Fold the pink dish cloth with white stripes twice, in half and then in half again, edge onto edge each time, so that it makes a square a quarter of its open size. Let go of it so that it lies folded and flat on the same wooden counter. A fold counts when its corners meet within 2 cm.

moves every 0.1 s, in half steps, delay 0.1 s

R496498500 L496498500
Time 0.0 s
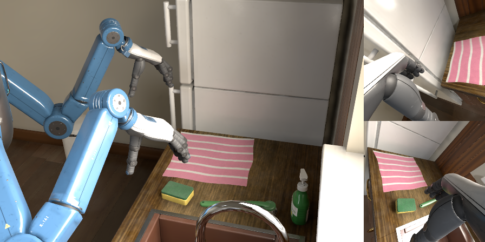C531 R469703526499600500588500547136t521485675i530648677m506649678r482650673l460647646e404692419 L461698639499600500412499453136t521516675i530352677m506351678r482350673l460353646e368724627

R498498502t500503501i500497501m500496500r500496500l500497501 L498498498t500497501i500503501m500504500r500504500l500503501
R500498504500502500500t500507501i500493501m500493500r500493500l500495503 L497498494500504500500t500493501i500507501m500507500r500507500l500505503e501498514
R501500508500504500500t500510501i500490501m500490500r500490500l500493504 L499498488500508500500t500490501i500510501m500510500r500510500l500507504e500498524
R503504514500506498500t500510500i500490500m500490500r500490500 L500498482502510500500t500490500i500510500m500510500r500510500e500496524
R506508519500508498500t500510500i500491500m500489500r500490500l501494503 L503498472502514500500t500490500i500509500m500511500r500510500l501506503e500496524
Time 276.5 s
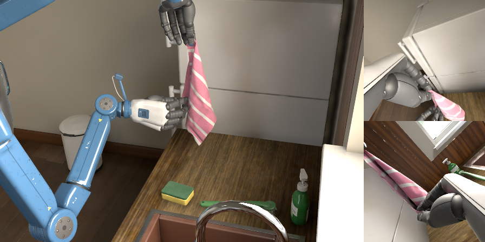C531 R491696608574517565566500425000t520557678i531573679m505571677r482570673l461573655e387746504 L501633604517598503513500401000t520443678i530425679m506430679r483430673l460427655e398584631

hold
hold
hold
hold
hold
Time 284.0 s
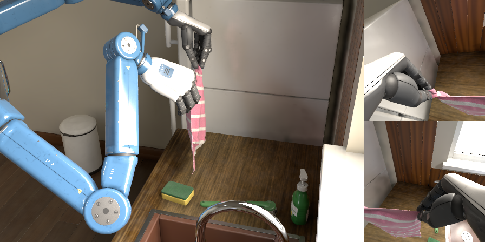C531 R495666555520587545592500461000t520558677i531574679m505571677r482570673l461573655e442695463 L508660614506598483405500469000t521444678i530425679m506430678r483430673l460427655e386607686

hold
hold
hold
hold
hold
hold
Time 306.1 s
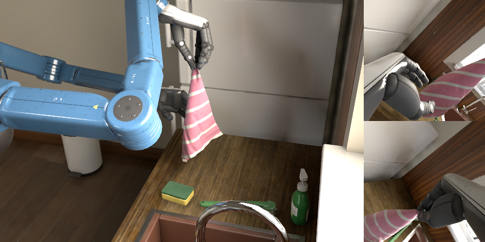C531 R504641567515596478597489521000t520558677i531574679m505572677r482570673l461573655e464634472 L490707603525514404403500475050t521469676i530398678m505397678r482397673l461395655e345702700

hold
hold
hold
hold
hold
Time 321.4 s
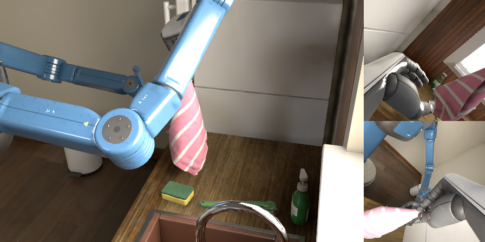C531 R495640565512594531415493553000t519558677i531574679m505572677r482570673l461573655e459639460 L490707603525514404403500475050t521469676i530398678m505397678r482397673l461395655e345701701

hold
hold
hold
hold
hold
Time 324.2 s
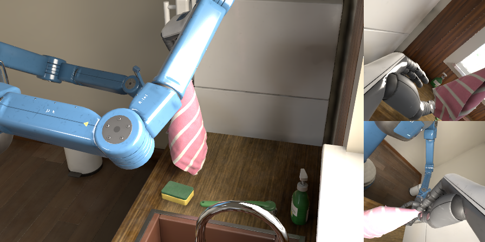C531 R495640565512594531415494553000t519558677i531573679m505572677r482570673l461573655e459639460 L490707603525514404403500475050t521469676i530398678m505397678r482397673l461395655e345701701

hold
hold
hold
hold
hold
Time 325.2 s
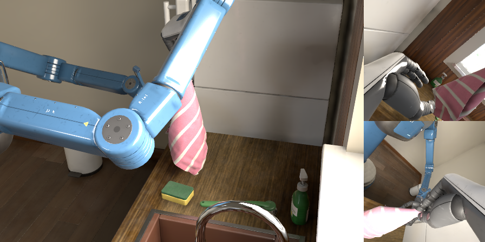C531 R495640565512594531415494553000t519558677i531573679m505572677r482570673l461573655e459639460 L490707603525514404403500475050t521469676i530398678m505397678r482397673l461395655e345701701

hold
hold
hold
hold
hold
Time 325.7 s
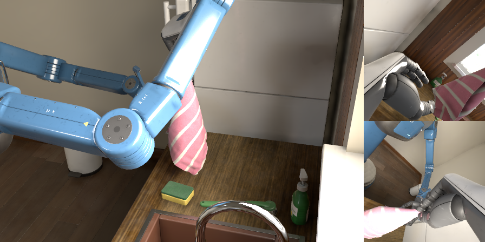C531 R495640565512594531415494553000t519558677i531573679m505572677r482570673l461573655e459639460 L490707603525514404403500475050t521469676i530398678m505397678r482397673l461395655e345701701

hold
hold
hold
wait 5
R496498502500502500500
R496498502500506500500
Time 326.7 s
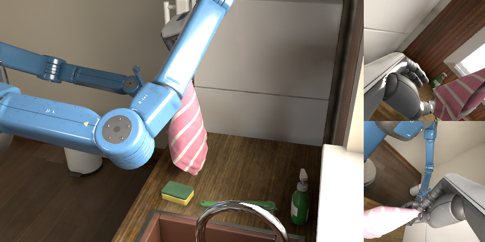C531 R495640565512594531415493553000t519558677i531573679m505572678r482570673l461573655e459639459 L490707603525514404403500475050t521469676i530398678m505397678r482397673l461395655e345701701

R494496501500512500500
R492496499502518500500
R490496499502524500500
R490496497502528500500e482498466
R490496499504532500500e480494462
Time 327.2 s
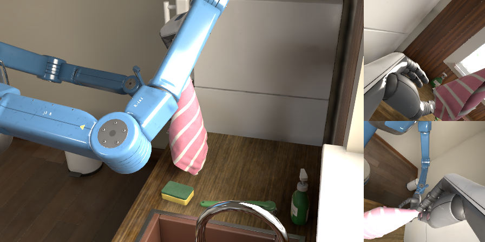C531 R495640565517594528425493566000t519558677i531573679m505572678r482570673l461573655e456638453 L490707603525514404403500475050t521469676i530398678m505397678r482397673l461395655e345701701

R490498499504536500500
R488498499504538500500
R488496499504538500500
R488496499504536500500
R490498499506536499500
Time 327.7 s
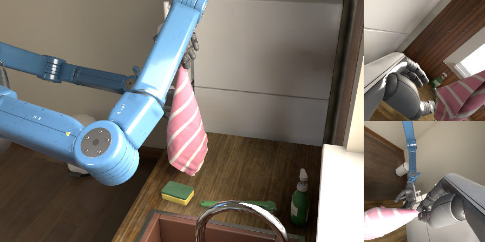C531 R494640564526594523452492587000t519558677i531574679m505572678r482570673l461573655e449637442 L490707603525514404403500475050t521469676i530398678m505397678r482397673l461395655e345701701

R490498501506538499500
R490496499504538500500
R488496501504536500500
R488498501504536500500
R490498501504538500500
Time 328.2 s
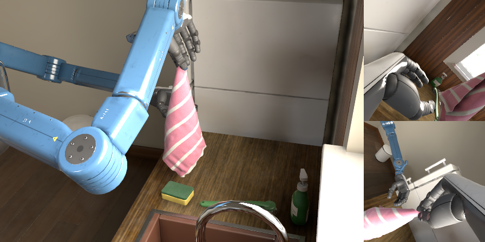C531 R492640563532594515485489598000t519558677i531574679m505572678r482570673l461573655e444636435 L490707603525514404403500475050t521469676i530398678m505397678r482397673l461395655e345701701

R490496501502538498500
R490496501502534498500
R490496501502530500500e498490500
R492498501502524500500
R494498501502520498500
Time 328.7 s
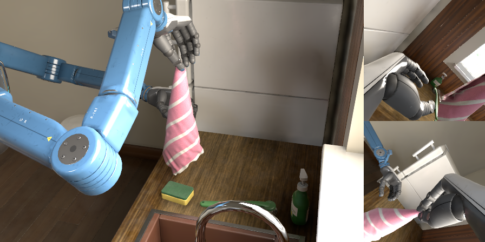C531 R491640563535593506518487598000t519558677i531574679m505572678r482570673l461573655e443633433 L490707603525514404403500475050t521469676i530398678m505397678r482397673l461395655e345701701

R494498501500514498500
R494496501500508500500
hold
hold
hold
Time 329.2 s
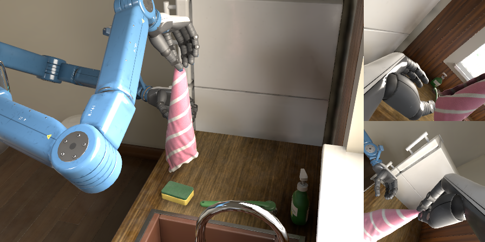C531 R491640562536593503526486595000t519558677i531574679m505572678r482570673l461573655e443633433 L490707603525514404403500475050t521469676i530398678m505397678r482397673l461395655e345701701

hold
hold
hold
hold
hold
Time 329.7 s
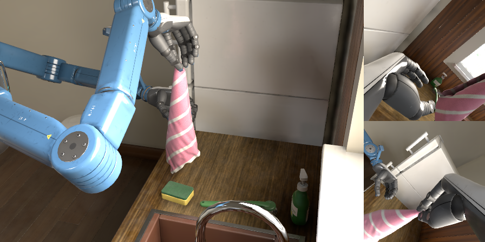C531 R491640562536593503526486596000t519558677i531574679m505572678r482570673l461573655e443633434 L490707603525514404403500475050t521469676i530398678m505397678r482397673l461395655e345701701

hold
hold
hold
hold
hold
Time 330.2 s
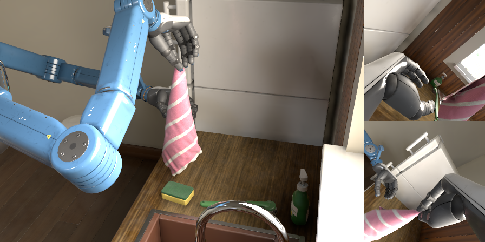C531 R491640562536593503526486596000t519559677i531574679m505572678r482570673l461573655e443633434 L490707603525514404403500475050t521469676i530398678m505397678r482397673l461395655e345701701

hold
hold
hold
hold
hold
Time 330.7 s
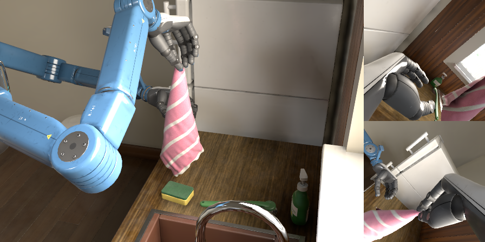C531 R491640562536593503526486596000t519559677i531573679m505572678r482570673l461573655e443633434 L490707603525514404403500475050t521469676i530398678m505397678r482397673l461395655e345701701

hold
hold
hold
hold
hold
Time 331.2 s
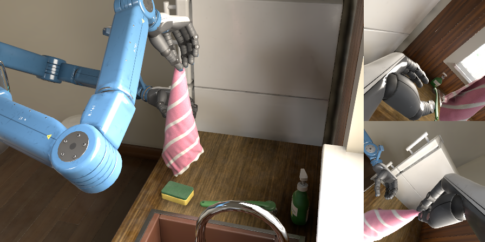C531 R491640562536593503526486596000t519559677i531573679m505572678r482570673l461573655e443633434 L490707603525514404403500475050t521469676i530398678m505397678r482397673l461395655e345701701

hold
hold
hold
hold
hold
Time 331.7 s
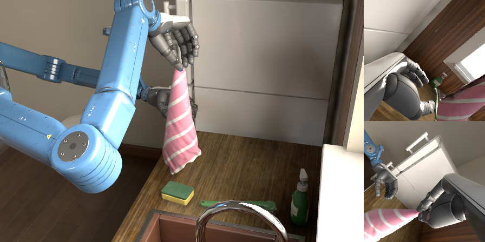C531 R491640562536593503526486596000t519559677i531573679m505572678r482570673l461573655e443633434 L490707603525514404403500475050t521469676i530398678m505397678r482397673l461395655e345701701

hold
hold
hold
hold
hold
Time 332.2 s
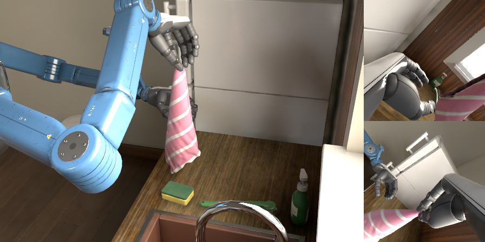C531 R491640562536593503526486596000t519559677i531573679m505572678r482570673l461573655e443633434 L490707603525514404403500475050t521469676i530398678m505397678r482397673l461395655e345701701

hold
hold
hold
hold
hold
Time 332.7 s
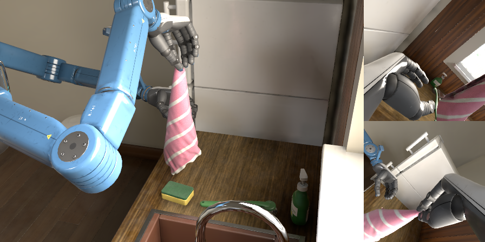C531 R491640562536593503526486596000t519559677i531573679m505572678r482570673l461573655e443633434 L490707603525514404403500475050t521469676i530398678m505397678r482397673l461395655e345701701

hold
hold
hold
hold
hold
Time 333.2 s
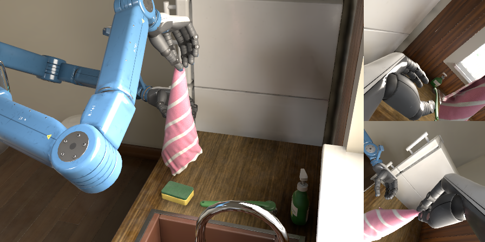C531 R491640562536593503526486596000t519559677i531573679m505572678r482570673l461573655e443633434 L490707603525514404403500475050t521469676i530398678m505397678r482397673l461395655e345701701

hold
hold
hold
hold
hold
hold
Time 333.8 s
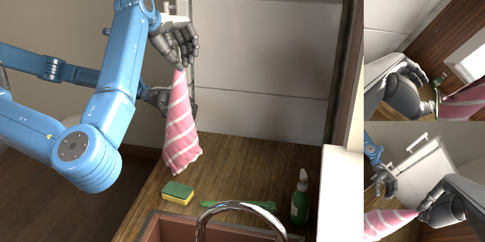C531 R491640562536593503526486596000t519559677i531573679m505572678r482570673l461573655e443633434 L490707603525514404403500475050t521469676i530398678m505397678r482397673l461395655e345701701

hold
hold
hold
hold
hold
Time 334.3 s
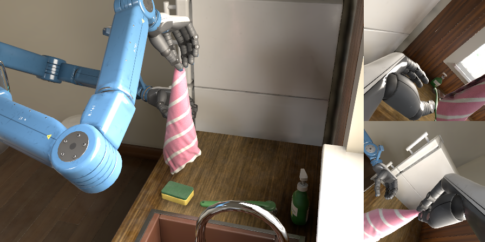C531 R491640562536593503526486596000t519559677i531573679m505572678r482570673l461573655e443633434 L490707603525514404403500475050t521469676i530398678m505397678r482397673l461395655e345701701

hold
hold
hold
hold
hold
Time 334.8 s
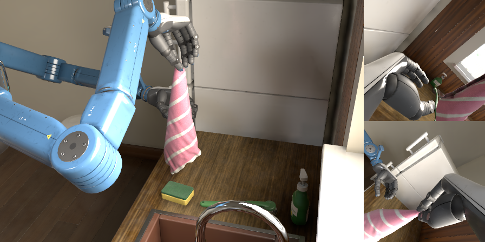C531 R491640562536593503526486596000t519559677i531573679m505572678r482570673l461573655e443633434 L490707603525514404403500475050t521469676i530398678m505397678r482397673l461395655e345701701

hold
hold
hold
hold
hold
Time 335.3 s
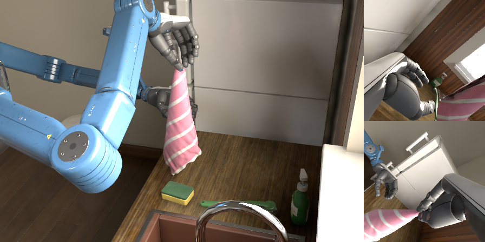C531 R491640562536593503526486596000t519559677i531573679m505572678r482570673l461573655e443633434 L490707603525514404403500475050t521469676i530398678m505397678r482397673l461395655e345701701

hold
hold
hold
hold
hold
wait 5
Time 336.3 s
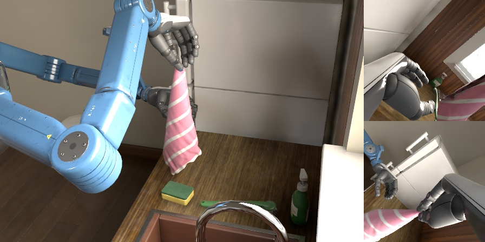C531 R491640562536593503526486596000t519559677i531573679m505572678r482570673l461573655e443633434 L490707603525514404403500475050t521469676i530398678m505397678r482397673l461395655e345701701

hold
hold
hold
hold
hold
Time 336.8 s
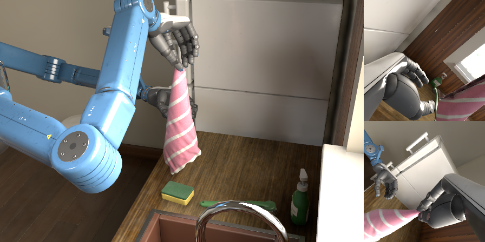C531 R491640562536593503526486596000t519559677i531573679m505572678r482570673l461573655e443633434 L490707603525514404403500475050t521469676i530398678m505397678r482397673l461395655e345701701

hold
hold
hold
hold
hold
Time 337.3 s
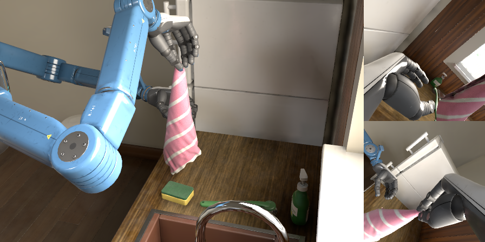C531 R491640562536593503526486596000t519559677i531573679m505572678r482570673l461573655e443633434 L490707603525514404403500475050t521469676i530398678m505397678r482397673l461395655e345701701

hold
hold
hold
hold
hold
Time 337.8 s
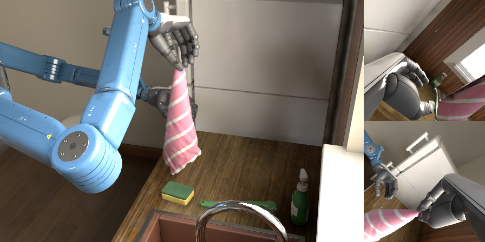C531 R491640562536593503526486596000t519559677i531573679m505572678r482570673l461573655e443633434 L490707603525514404403500475050t521469676i530398678m505397678r482397673l461395655e345701701

hold
hold
hold
hold
hold
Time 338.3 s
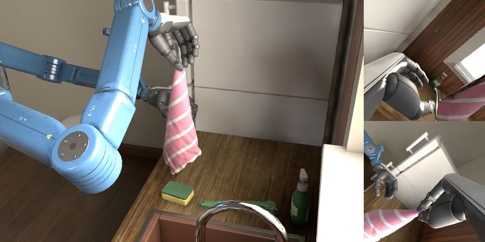C531 R491640562536593503526486596000t519559677i531573679m505572678r482570673l461573655e443633434 L490707603525514404403500475050t521469676i530398678m505397678r482397673l461395655e345701701

hold
hold
hold
hold
hold
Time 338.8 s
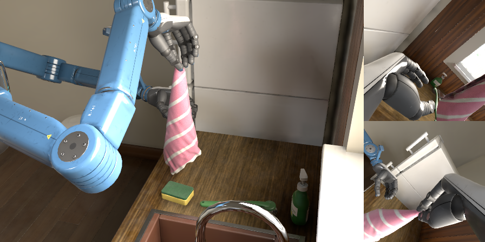C531 R491640562536593503526486596000t519559677i531573679m505572678r482570673l461573655e443633434 L490707603525514404403500475050t521469676i530398678m505397678r482397673l461395655e345701701

hold
hold
hold
hold
hold
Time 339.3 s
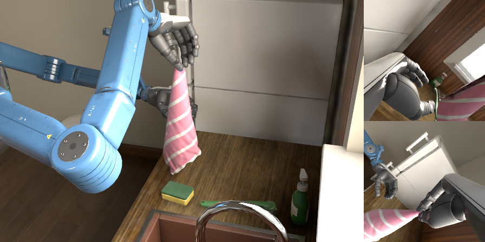C531 R491640562536593503526486596000t519559677i531573679m505572678r482570673l461573655e443633434 L490707603525514404403500475050t521469676i530398678m505397678r482397673l461395655e345701701

hold
hold
hold
hold
hold
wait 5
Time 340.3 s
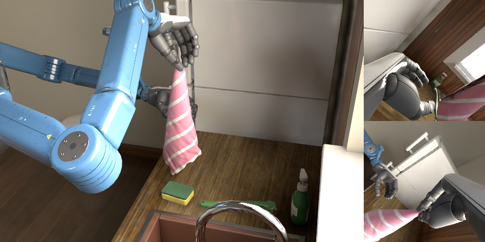C531 R491640562536593503526486596000t519559677i531573679m505572678r482570673l461573655e443633434 L490707603525514404403500475050t521469676i530398678m505397678r482397673l461395655e345701701

hold
hold
hold
hold
hold
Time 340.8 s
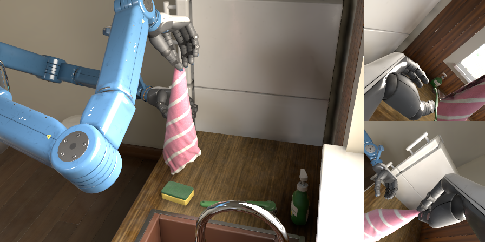C531 R491640562536593503526486596000t519559677i531573679m505572678r482570673l461573655e443633434 L490707603525514404403500475050t521469676i530398678m505397678r482397673l461395655e345701701

hold
hold
hold
hold
hold
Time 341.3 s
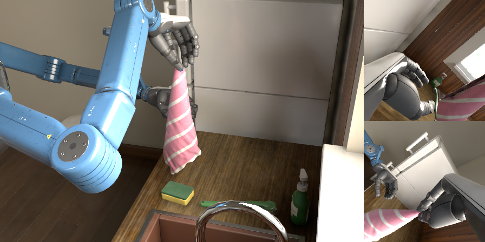C531 R491640562536593503526486596000t519559677i531573679m505572678r482570673l461573655e443633434 L490707603525514404403500475050t521469676i530398678m505397678r482397673l461395655e345701701

hold
hold
L496496498500498500500t500499500
L497496494500496500500t500495500i500504500m500503500r500504500l500503500
L495492488500496498500t500494500i500505500m500504500r500505500l500504500
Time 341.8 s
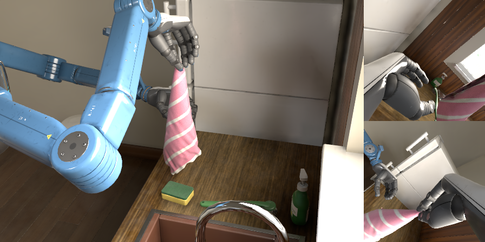C531 R491640562536593503526486596000t518559677i531573679m505572678r482570673l461573655e443633434 L490707603526514405404500474048t521468676i530399678m505398678r482398673l461395655e346699702

L491484471498498498500i500505500m500504500r500505500l500504500e535434525
L491482469498496498500t500496500i500505500m500504500r500505500l500505500e554396533
L495494488500492502500t500497500i500504500m500504500r500504500l500505500e553384531
L494502499502488504500t500497500i500503500m500504500e544400520
R496498502 L493496491502488502500m501500500e545414506
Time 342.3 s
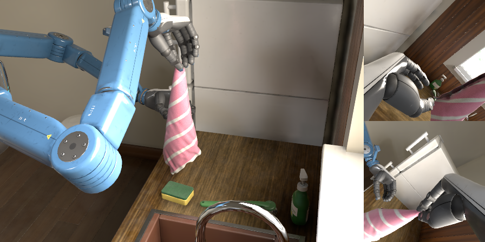C531 R491640562536593503526486596000t518559677i531573679m505572678r482570673l461573655e443633433 L489705598533512406406500467034t521461677i530406678m505405678r482406673l461403655e356674710

L495494486502490502500t501493499i500504499m500501500e542432496
L494494484502492500500t500500499i500501500m500500501
L495496488502496500500t500496499i500502500m500502500
Lt499503501i500498501
R496496502
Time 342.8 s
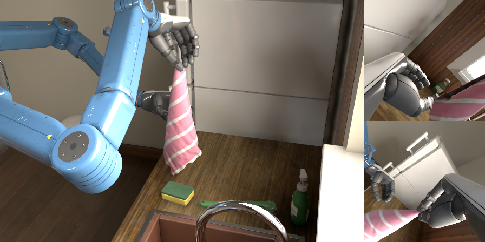C531 R491640562536593503526486596000t518559677i531573679m505572678r482570673l461573655e443633434 L489704596539514409408500460029t522457676i530408678m506406678r482406673l461403655e362663710

Lt500503501
hold
hold
hold
hold
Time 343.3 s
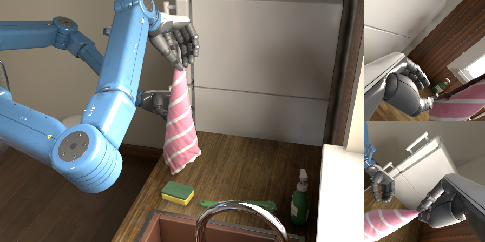C531 R491640563536593503526486596000t518559677i531573679m505572678r482570673l461573655e443633434 L489704596539514409408500461032t521460677i530407678m506407678r482406673l461403655e362663710

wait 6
L496496500
hold
hold
R496498500
hold
hold
hold
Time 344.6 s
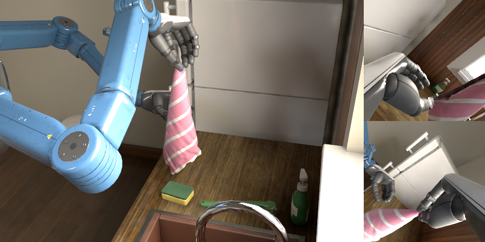C531 R491640563536593503526486596000t518559677i531573679m505572678r482570673l461573655e443633434 L489704596539514409408500461032t521460677i530407678m506407678r482406673l461403655e362663710

hold
hold
hold
hold
hold
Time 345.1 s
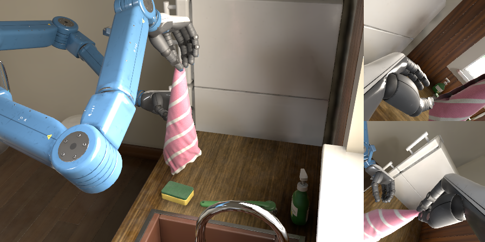C531 R491640563536593503526486596000t518559677i531573679m505572678r482570673l461573655e443633434 L489704596539514409408500461032t521460677i530407678m506407678r482406673l461403655e362663710

hold
hold
hold
hold
hold
hold
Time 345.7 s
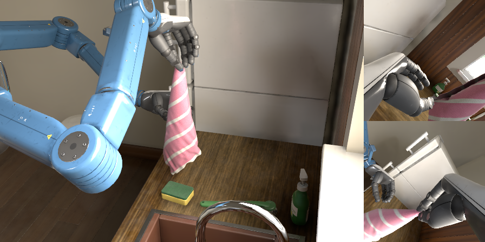C531 R491640563536593503526486596000t518559677i531573679m505572678r482570673l461573655e443633434 L489704596539514409408500461032t521460677i530407678m506407678r482406673l461403655e362663710

hold
hold
hold
hold
hold
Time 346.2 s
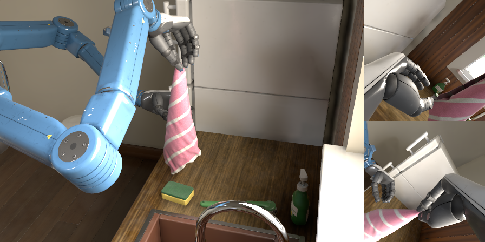C531 R491640563536593503526486596000t518559677i531573679m505572678r482570673l461573655e443633434 L489704596539514409408500461032t521460677i530407678m506407678r482406673l461403655e362663710

hold
hold
hold
hold
hold
hold
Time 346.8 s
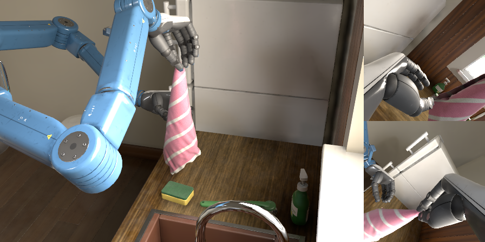C531 R491640563536593503526486596000t518559677i531573679m505572678r482570673l461573655e443633434 L489704596539514409408500461032t521460677i530407678m506407678r482406673l461403655e362663710

hold
hold
hold
hold
hold
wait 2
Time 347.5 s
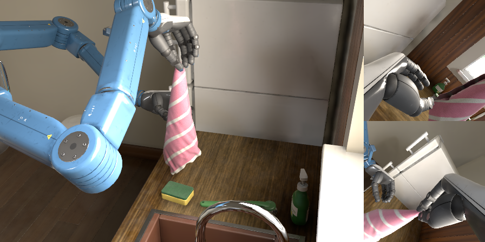C531 R491640563536593503526486596000t518559677i531573679m505572678r482570673l461573655e443633434 L489704596539514409408500461032t521460677i530407678m506407678r482406673l461403655e362663710

hold
hold
hold
hold
hold
hold
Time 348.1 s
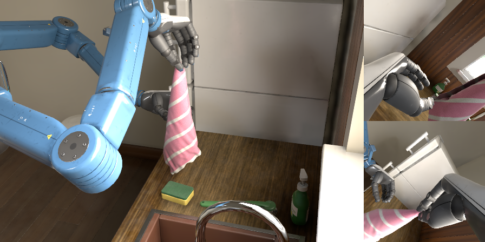C531 R491640563536593503526486596000t518559677i531573679m505572678r482570673l461573655e443633434 L489704596539514409408500461032t521460677i530407678m506407678r482406673l461403655e362663710

hold
hold
hold
hold
hold
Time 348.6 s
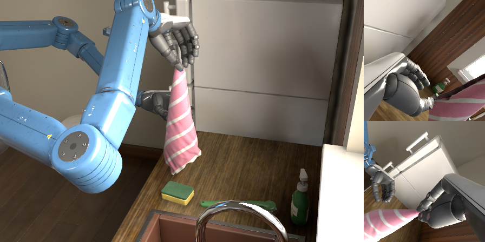C531 R491640563536593503526486596000t518559677i531573679m505572678r482570673l461573655e443633434 L489704596539514409408500461032t521460677i530407678m506407678r482406673l461403655e362663710

hold
hold
hold
hold
hold
hold
